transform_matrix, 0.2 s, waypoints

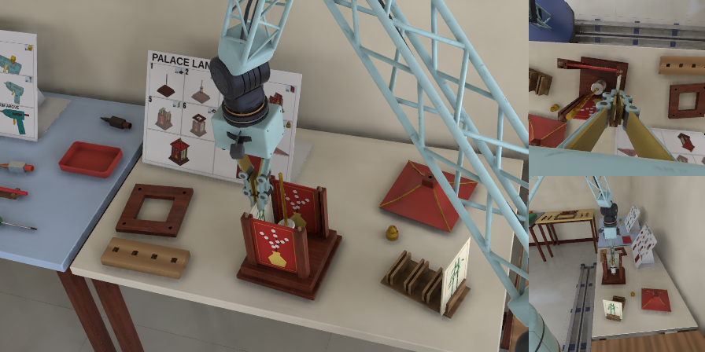R 660 -421 186, 0 0 -100, 100 -7 0, 2. Base. Camera 166 568 1318, 31 -65 -70, -93 -34 -10
matrix: 0.067 0.998 0.002 0.660 0.998 -0.067 0.004 -0.421 0.004 0.002 -1.000 0.186; gripper: 0.002
base: 0.000 0.000 0.000

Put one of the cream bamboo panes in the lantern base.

matrix: 0.066 0.998 0.002 0.660 0.998 -0.066 0.002 -0.421 0.002 0.002 -1.000 0.184; gripper: 0.016
